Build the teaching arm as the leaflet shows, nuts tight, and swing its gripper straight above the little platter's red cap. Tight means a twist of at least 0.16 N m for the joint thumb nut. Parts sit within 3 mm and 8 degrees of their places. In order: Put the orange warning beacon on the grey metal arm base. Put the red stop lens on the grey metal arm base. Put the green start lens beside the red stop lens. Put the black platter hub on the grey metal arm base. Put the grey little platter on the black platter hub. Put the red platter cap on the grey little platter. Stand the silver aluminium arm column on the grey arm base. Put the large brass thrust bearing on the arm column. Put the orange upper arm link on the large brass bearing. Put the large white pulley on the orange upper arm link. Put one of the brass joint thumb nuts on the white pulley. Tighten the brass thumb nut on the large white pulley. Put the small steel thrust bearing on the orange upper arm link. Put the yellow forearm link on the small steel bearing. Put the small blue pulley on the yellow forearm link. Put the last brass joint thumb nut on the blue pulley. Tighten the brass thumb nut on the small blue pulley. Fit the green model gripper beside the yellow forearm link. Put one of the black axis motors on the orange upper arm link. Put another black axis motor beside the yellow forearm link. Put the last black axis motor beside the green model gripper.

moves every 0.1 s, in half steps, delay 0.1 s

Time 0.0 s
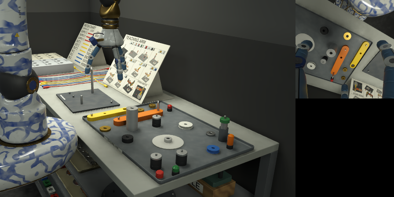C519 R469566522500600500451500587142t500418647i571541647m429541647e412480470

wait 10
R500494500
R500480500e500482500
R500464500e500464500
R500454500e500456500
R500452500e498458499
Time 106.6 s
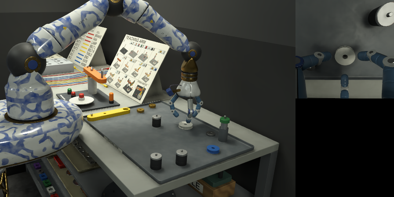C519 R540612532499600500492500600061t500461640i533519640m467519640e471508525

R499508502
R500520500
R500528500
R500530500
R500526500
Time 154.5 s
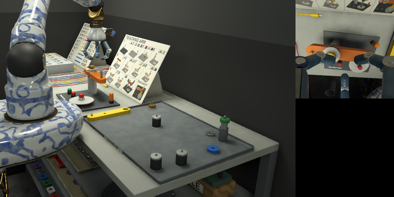C519 R445576615500600501517501401043t500471632i526514633m474515632e409493545

R591524424498448499500
R591528424498448499500
R589528423498448499500
R591526424500448500500
R591528424500450500500
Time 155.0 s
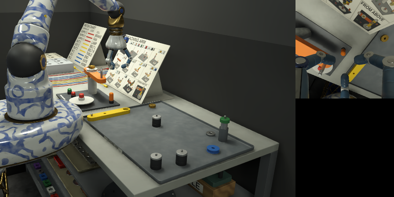C519 R469582594500600500561500421043t500471632i526514633m474515632e422486537

R592528423498448499500
R589528423498448499500
R589528423500448500500
R592528423501448498500
R591528424501450498500e557514483
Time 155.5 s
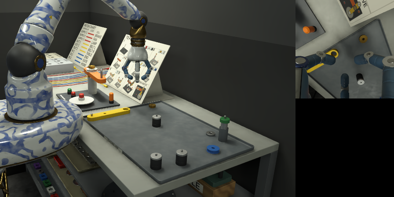C519 R491589575499600500589501454043t500471632i526514633m474515632e438486531

R589528423500448500500
R590528426500448500500
R589528423500450500500
R589526423501450498500
R589528423499448497500
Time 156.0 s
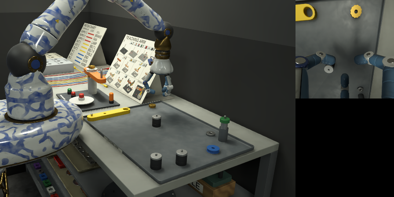C519 R518598553498600500600502505043t500471632i526514633m474515632e456492525

R589528423499448497500
R589528425501450498500
R591528424501448498500
R591530424500448500500
R588530427500450500500
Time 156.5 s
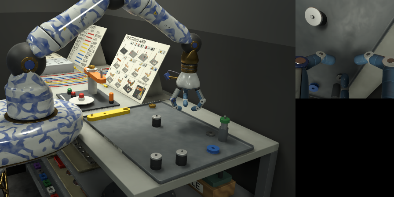C519 R542605532499600500586501551043t500471632i526514633m474515632e474503513

R574530435501456498500
R560528448501466498500
R540524469499482497500
R523520483499492497500
R509510491
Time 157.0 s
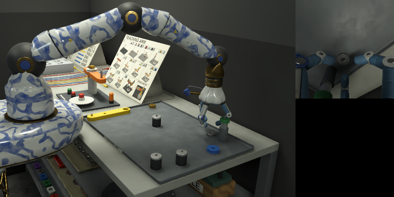C519 R560613516498600500563501577043t500471632i526514633m474515632e487519503

hold
hold
hold
hold
hold
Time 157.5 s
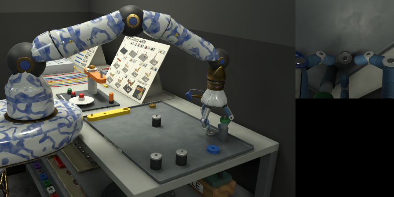C519 R562615515499600500562500578043t500471632i526514633m474515632e488521502

R499500502
hold
R499498502
hold
hold
R500510500
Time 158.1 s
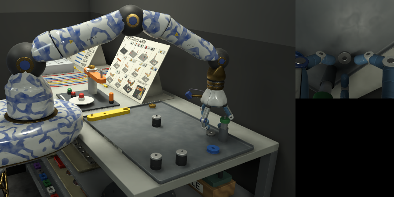C519 R561614516499600500562500578043t500471632i526514633m474515632e488520503

R500520500
R501526498
R501528498
R500522500
R500514500t500503500i497499500m502499500
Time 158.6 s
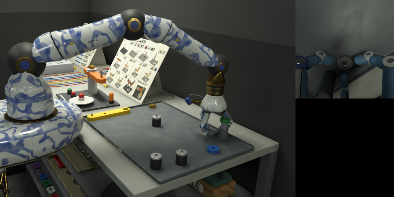C519 R562620515499600500563501578043t500471632i526514633m474515632e489524503

R500510500t500509500i492496500m507496500
R500506500t500511500i489494500m510494500
R500502500t500501500i498499500m502498500
Rt500499499i498499498m502499498
Rt500502497i494496494m506497495
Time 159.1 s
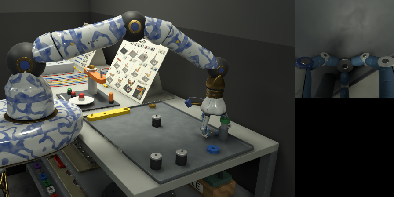C519 R562622516499600500563500578031t500477633i520512634m479512633e489525503

Ri494497495m505497496
R500496500t500505498i494496497m506497497
R499484502i494497498
R494470503
R475458516500496500500
